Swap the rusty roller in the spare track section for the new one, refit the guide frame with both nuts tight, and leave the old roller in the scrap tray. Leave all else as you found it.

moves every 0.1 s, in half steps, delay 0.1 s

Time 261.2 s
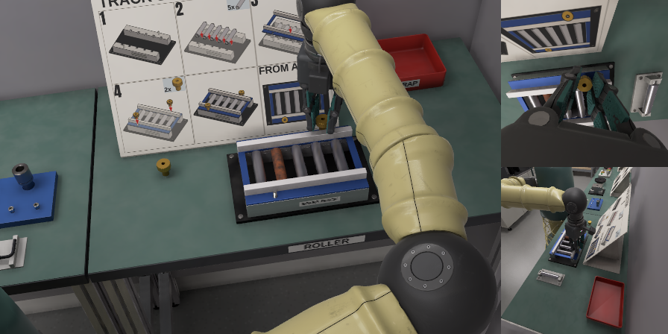C548 R519689449500600500596500471022e536637330

R500500500500500500513
hold
hold
hold
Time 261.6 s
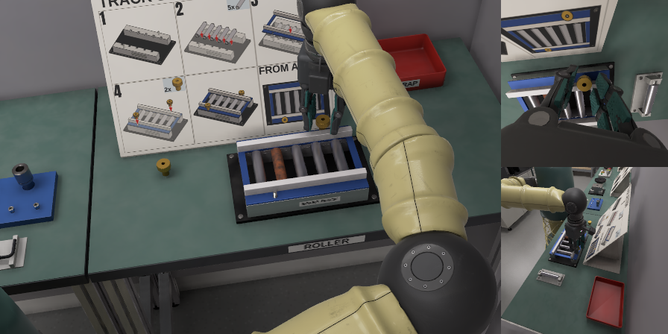C548 R519689449500600500596500471035e536637330

hold
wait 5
R499498501500508500500
R499498501500530500500
R497500500500552500500
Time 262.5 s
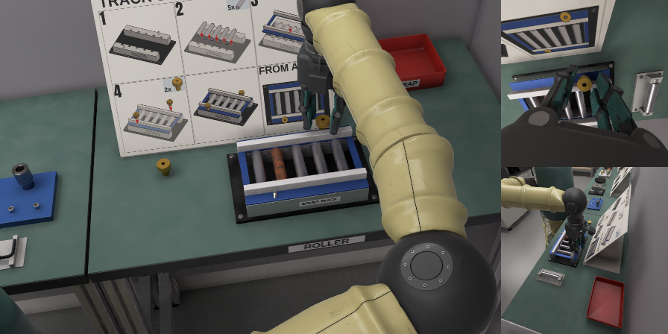C548 R519689449500600500592500461035e536636330

R499500499500560500500
R500498500500560500500
R500498500500560500500
R499500501500560500500
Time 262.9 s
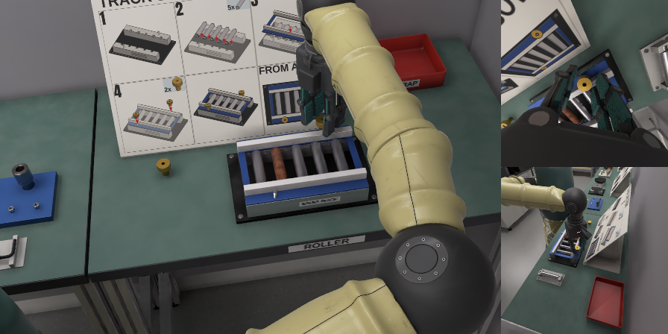C548 R519689449500600500565500424035e535633330

R499500501500560500500
R499498501500560500500
R500498500500560500500
R500500500500560500500
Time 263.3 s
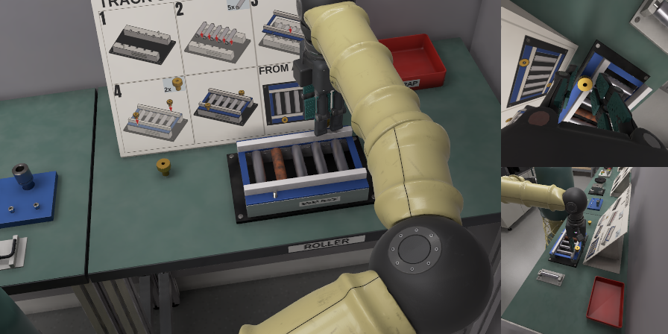C548 R519689449500600500524500403035e533629330

R499500501500558500500
R497500500500558500500
R499500499500560500500
R500498500500560500500
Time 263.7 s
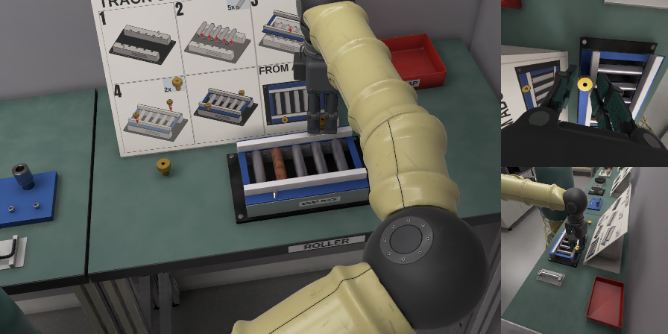C548 R519689449500600500478500402035e532625330

R500498500500560500500
R500500500500560500500
R500500497500560500500
R499498499501560499500
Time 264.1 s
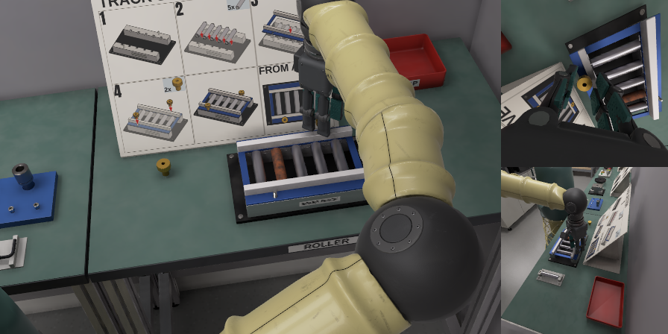C548 R519689449500600500437500423035e530621330

R500498500501560499500
R499498501500560500500
R500500500500560500500
R500500500500560500500
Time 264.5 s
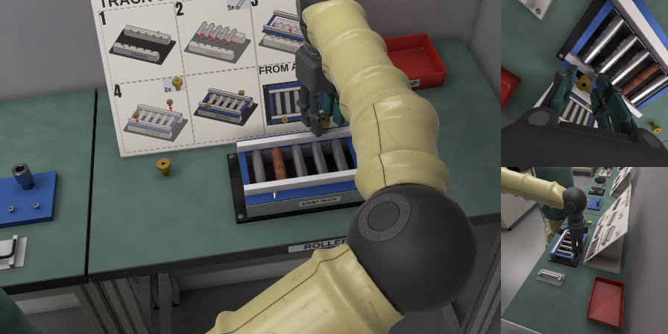C548 R519689449500600500409500460035e527616330

R500498500500560500500
R500498503500558500500
R500500500500558500500
R500500500500560500500
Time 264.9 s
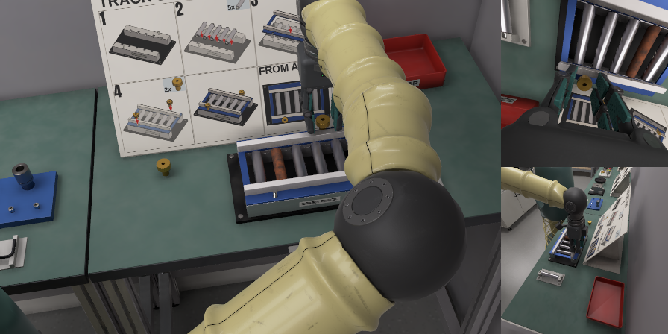C548 R519689449500600500400500504035e524612331

R500498500500552500500
R499500501500530500500
hold
R499498499
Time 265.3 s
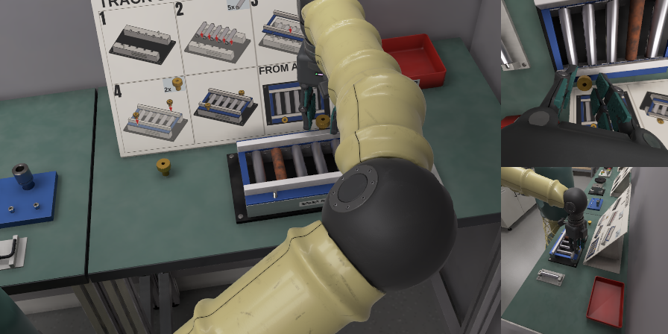C548 R519689449500600500404500529035e522610331

hold
hold
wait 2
R499500501500500500465
hold
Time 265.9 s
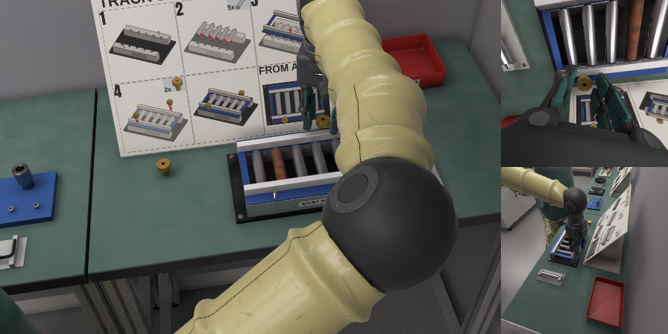C548 R519689449500600500404500529035e522609331

R500500500
hold
hold
hold
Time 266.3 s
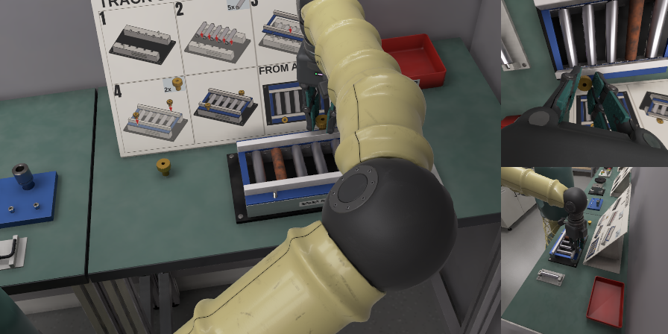C548 R519689449500600500404500529022e522609331

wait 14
R500500500500490500500
R500500500500460500500
R500500500500434500500
R497500500500424500500
